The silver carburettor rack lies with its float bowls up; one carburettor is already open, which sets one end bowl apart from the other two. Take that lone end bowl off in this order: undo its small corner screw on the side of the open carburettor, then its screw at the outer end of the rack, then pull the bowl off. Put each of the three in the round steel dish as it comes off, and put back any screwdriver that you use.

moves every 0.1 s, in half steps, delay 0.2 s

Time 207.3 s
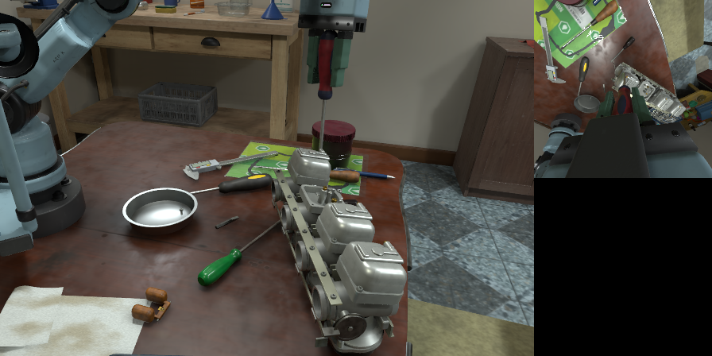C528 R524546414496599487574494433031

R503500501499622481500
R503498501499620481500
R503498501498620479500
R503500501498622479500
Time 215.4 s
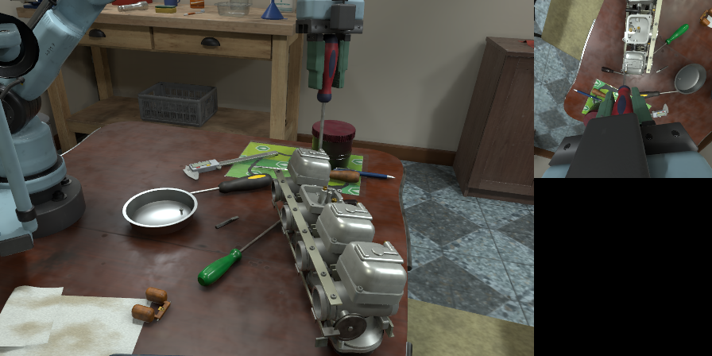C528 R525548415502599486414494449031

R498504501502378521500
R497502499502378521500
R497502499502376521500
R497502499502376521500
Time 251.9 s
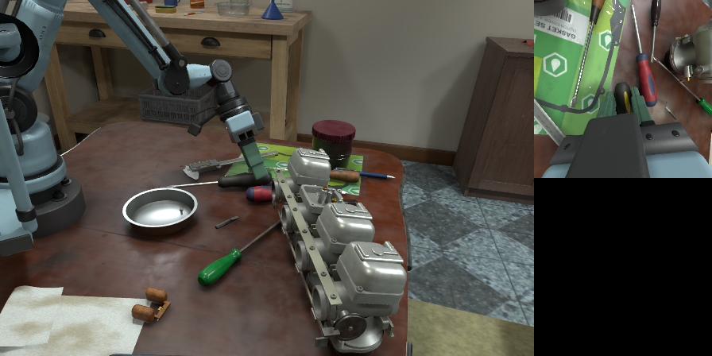C528 R498601435540585466513458410030

hold
hold
R500500500500500500514
R500500500500500500510
hold
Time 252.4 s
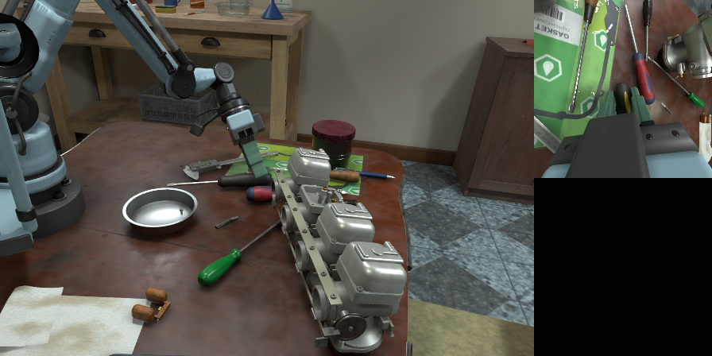C528 R498601435539581456509449414030

hold
hold
hold
hold
hold
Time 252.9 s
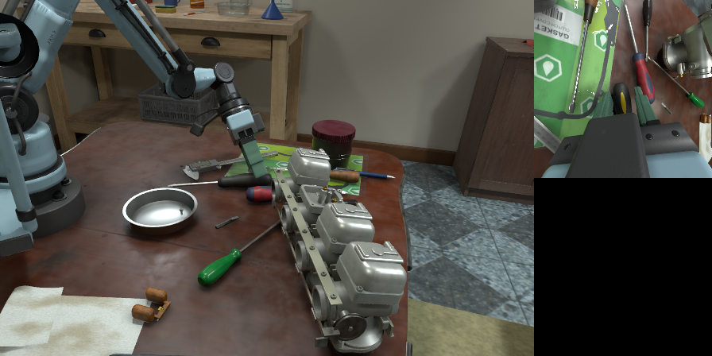C528 R498601435539581456509449414040

R492482507
R483462518
R478446524
R479446524
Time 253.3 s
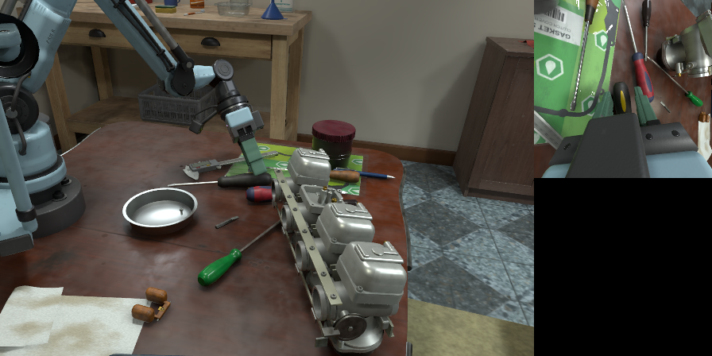C528 R497599436539581456509449414040

R487464516
hold
hold
hold
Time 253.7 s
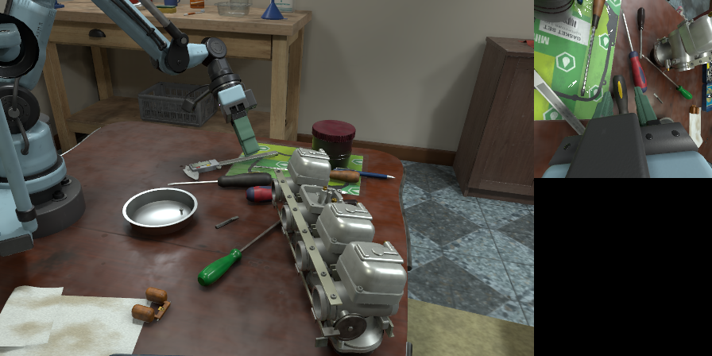C528 R494590440539581456509449414040

R509480490507520497473
R518456482517544493500
R528434473525566492500
R535424469529580491500
R540420464530588488500
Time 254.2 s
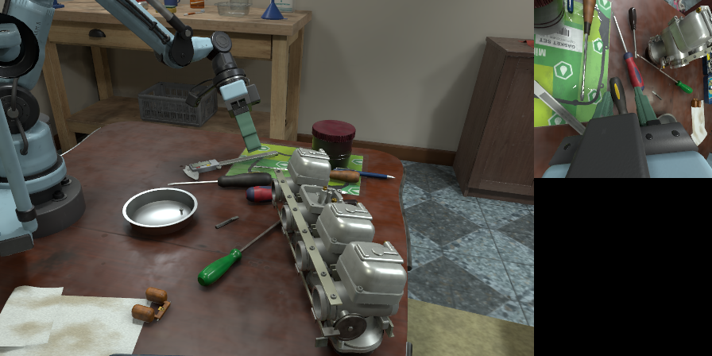C528 R496586439534583455495454411040

R542426466528590489500
R550450463523592488500
R556476458518594491500
R560492456514596492500
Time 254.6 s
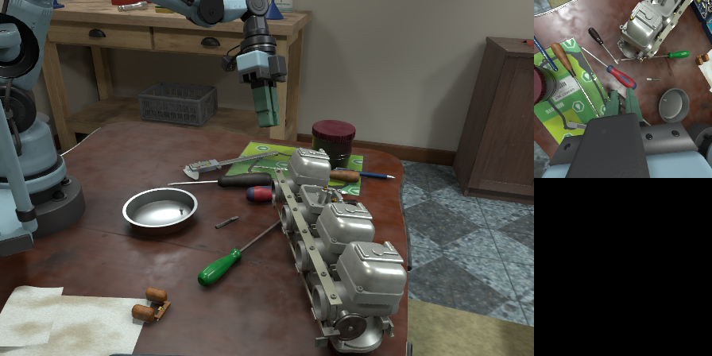C528 R503570432514590459441474424013

R562496455513594495500
R562496457515594494500
R561496460514592492500
R546502470509574494500
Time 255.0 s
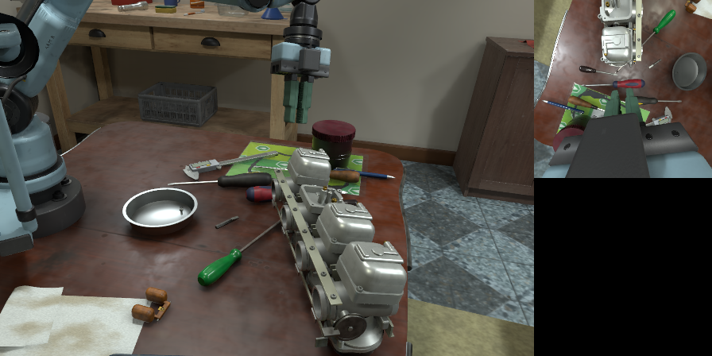C528 R515567423492594467404484476013

R528508480506552498500
R520510485506540498500
R520508485506538498500
R515516485504538498500
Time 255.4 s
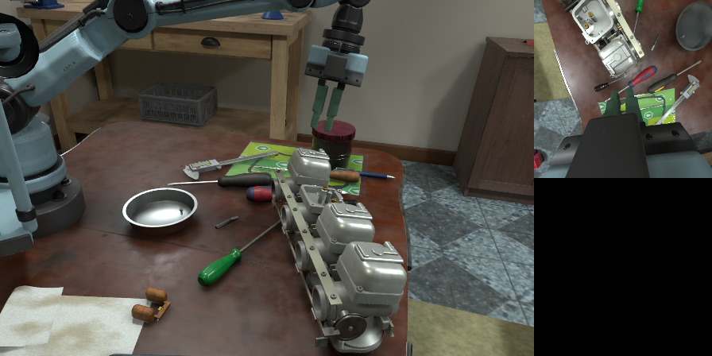C528 R525567417481596482405487527013

R508528488503540501500
R505526491503532501500
R502514495
hold
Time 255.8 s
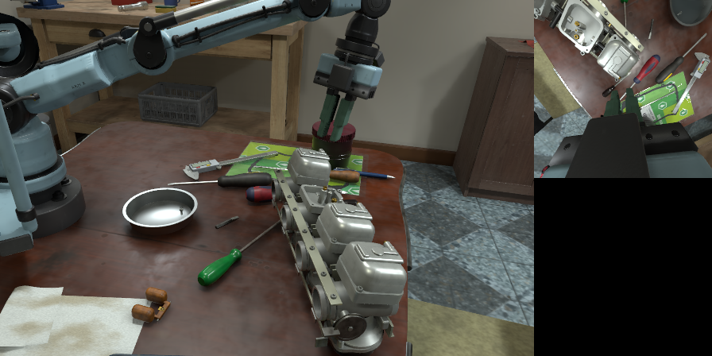C528 R528570414478597491416486553013

R500500500500500500500
hold
R501502502
R498514501
R496526500
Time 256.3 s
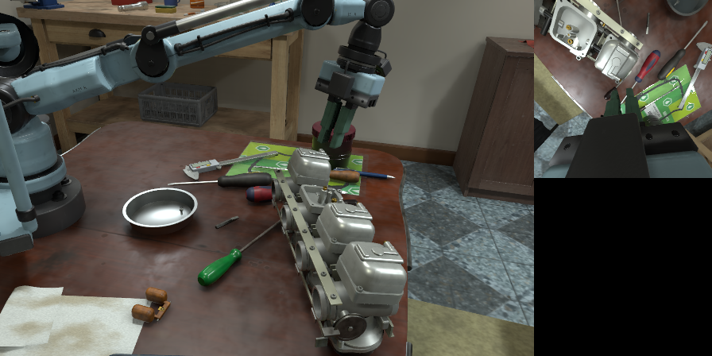C528 R528572413477597493420485558013

R493530499
R492528497
R491520495
R493512494
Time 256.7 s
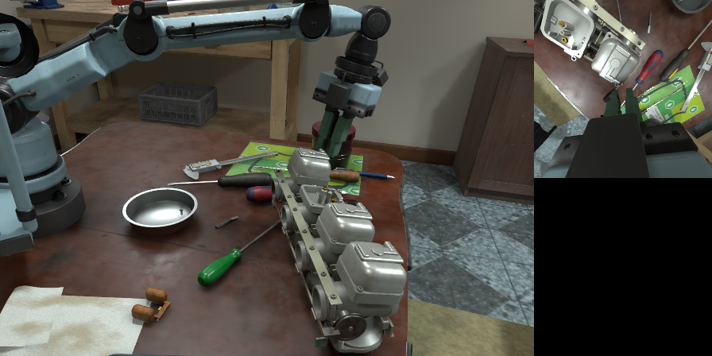C528 R527577413477597493420485558013

R495504493
R495502493
R496500495
hold
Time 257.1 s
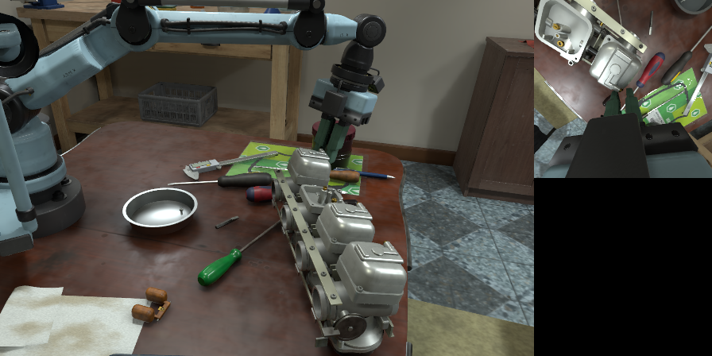C528 R526579412477597493420485558013

hold
R500500500498500501494
hold
hold
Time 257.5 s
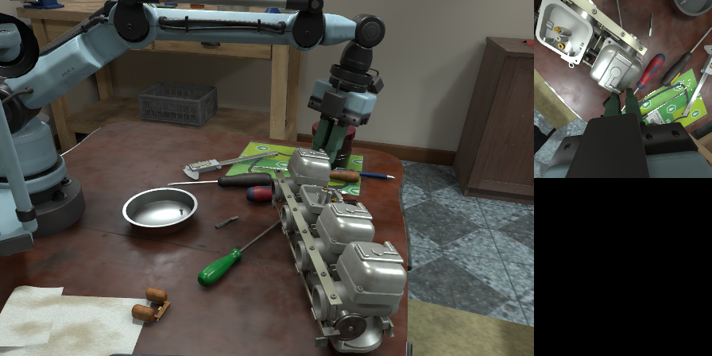C528 R525580412477597493420485558013

hold
R500500500500500500497
hold
hold
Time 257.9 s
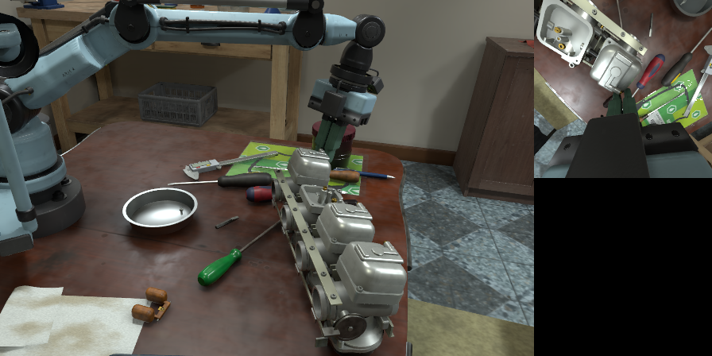C528 R525580412477597492420486558006

hold
R503492501
R504486500
R505484502
R503486503
R502490504
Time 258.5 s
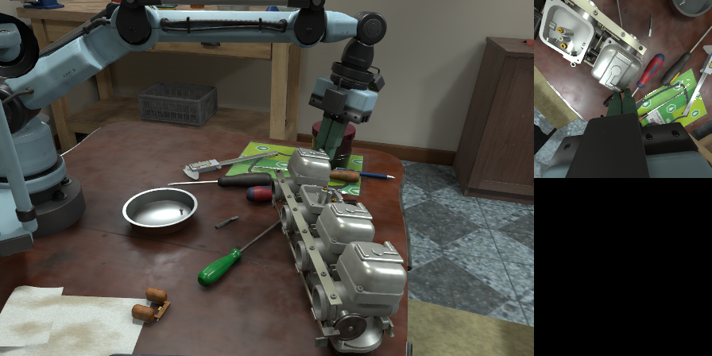C528 R526578412477597492420486558006

hold
hold
hold
R493476505504490498500
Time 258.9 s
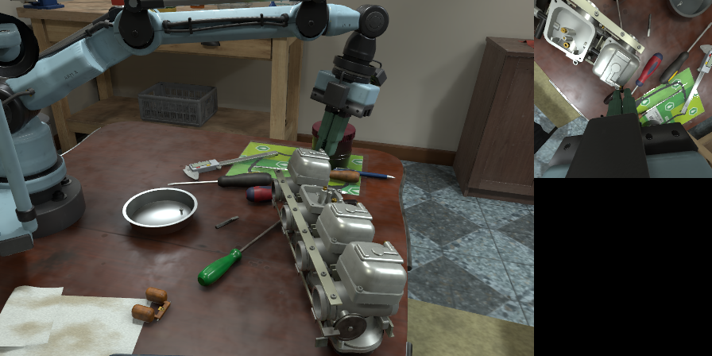C528 R526576412477597492420486558006

R483454507506478498500
R467452498509460496500
R455462484513444495500
R445470477515432494500
R436474474517420493500
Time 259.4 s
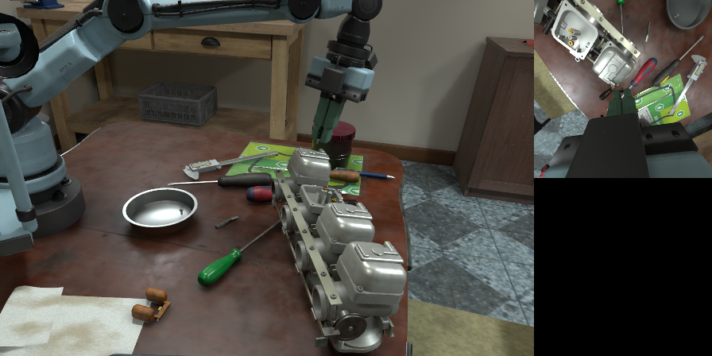C528 R523569413480598492412485545006

R422478473517410493500
R407498473514406492500
R393526477507404491500
R384546480504402490500
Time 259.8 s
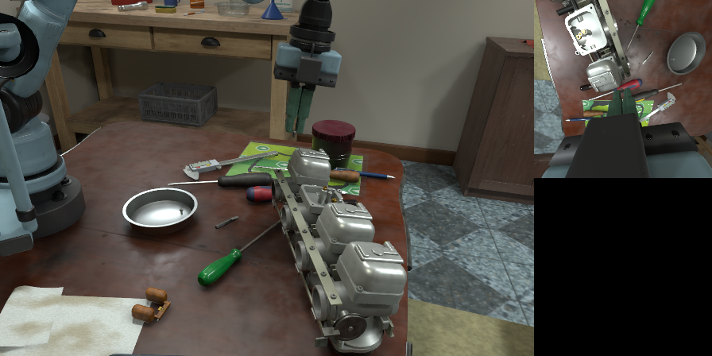C528 R510564408489599495401488490006

R383550483504404490500
R383550483504404490500
R385550482502406488500
R396560488501414491500
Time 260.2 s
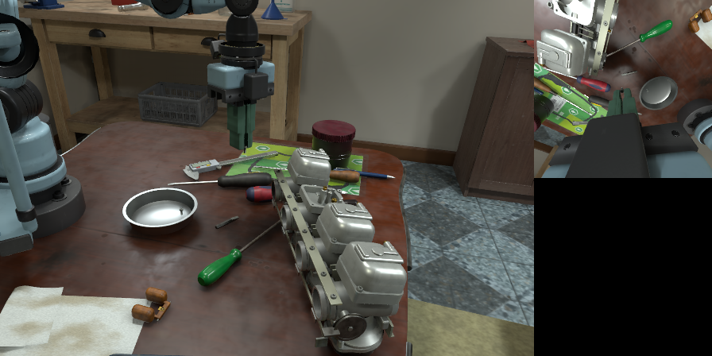C528 R487571403500600496429497429006

R416572495499430492500
R438570497498448494500
R459556500498464496500
R478534500499480498500
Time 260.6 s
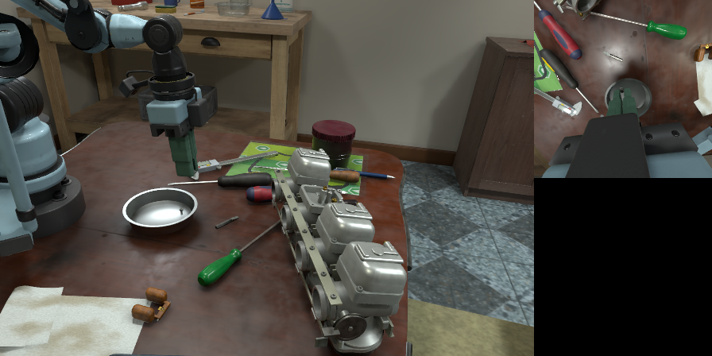C528 R466584401510599499481501402006

hold
hold
R500500500
hold
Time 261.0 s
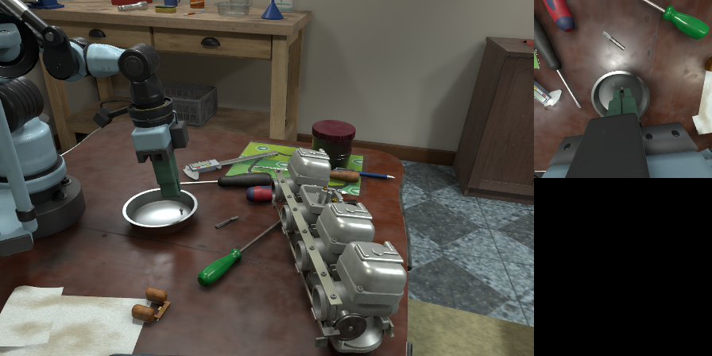C528 R460592401512599501498501400006

R500506500
R497526503498502501500
R496542506
R496544506
R497536503
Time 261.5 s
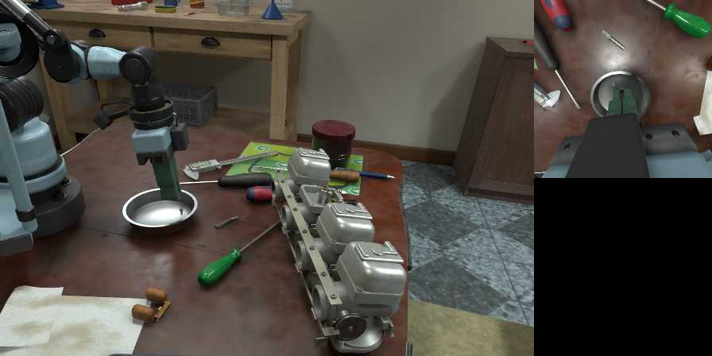C528 R460594401512599500498500400006

R498534501
R500528500
R500516500
hold
